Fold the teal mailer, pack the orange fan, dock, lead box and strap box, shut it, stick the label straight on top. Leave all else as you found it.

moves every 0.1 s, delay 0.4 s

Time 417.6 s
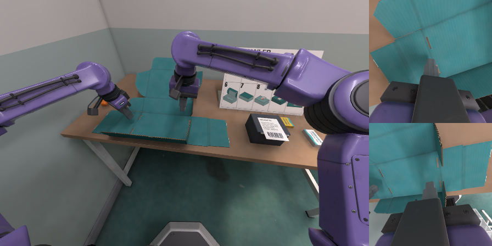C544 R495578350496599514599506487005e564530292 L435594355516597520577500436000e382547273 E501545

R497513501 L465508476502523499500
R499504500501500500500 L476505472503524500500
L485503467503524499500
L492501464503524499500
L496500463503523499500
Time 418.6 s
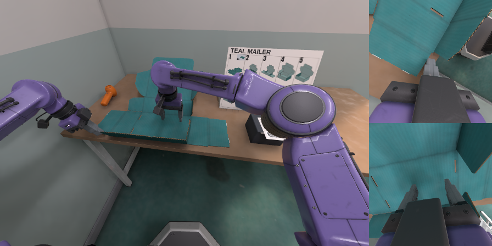C544 R484595354502599514599500487070e551538296 L409599334531594512519507402000e367567250 E501545

L514500497500505500500
hold
hold
L500500500
hold
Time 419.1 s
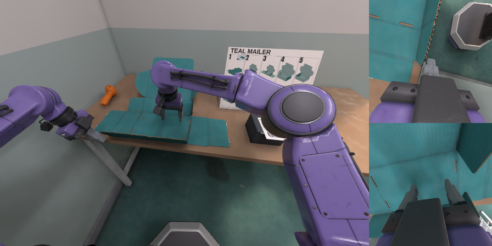C544 R485595354502599514599500487070e551538296 L417599325535593507492510401000e366569247 E501545

hold
hold
R501500499
hold
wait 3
R500508499
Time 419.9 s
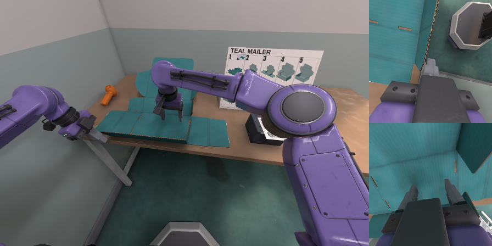C544 R485595354502599514599500487070e551538296 L418599325535593506491510401000e366569247 E501545

R500516499
R500522499
R500522500
R500518499
R500514499 L501499502
R500511500 L503496513500500498500
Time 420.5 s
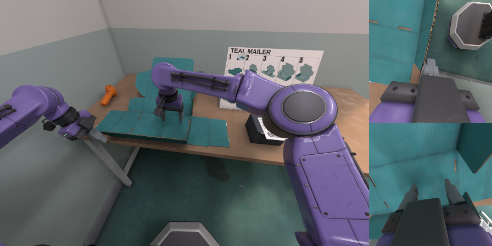C544 R485597353502599514599500487070e552538297 L418599325535593506491510401000e366569247 E501545

R500510500e502506504 L507494526499500495500
R500509500 L514492538499500493500
L521491544499500493500
L529490542
L536489537e520480539
